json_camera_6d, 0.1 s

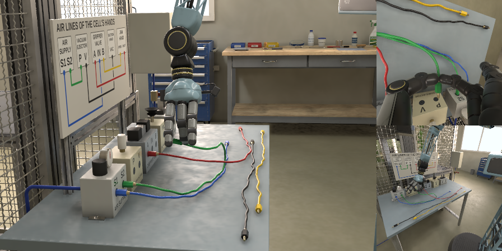R -6 48 1314, 5 99 -12, -14 -11 -98, 0, tips 0 -13 158, 30 101 173, 0 9 161, -30 101 173. Base. Camera 493, -2 -97 -24
{"arm": {"position": [-0.006, 0.048, 1.314], "rotation": [0.989, -0.068, -0.131, -0.138, -0.108, -0.985], "gripper": 0.000, "thumb": [0.000, -0.013, 0.158], "index": [0.030, 0.101, 0.173], "middle": [0.000, 0.009, 0.161], "ring": [-0.030, 0.101, 0.173]}, "base": [0.000, 0.000, 0.000]}

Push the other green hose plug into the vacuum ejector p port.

{"arm": {"position": [-0.036, 0.090, 1.313], "rotation": [0.993, -0.070, -0.090, -0.098, -0.121, -0.988], "gripper": 0.000, "thumb": [0.000, 0.003, 0.147], "index": [0.030, 0.101, 0.173], "middle": [0.000, -0.018, 0.141], "ring": [-0.030, 0.101, 0.173]}, "base": [0.000, 0.000, 0.000]}
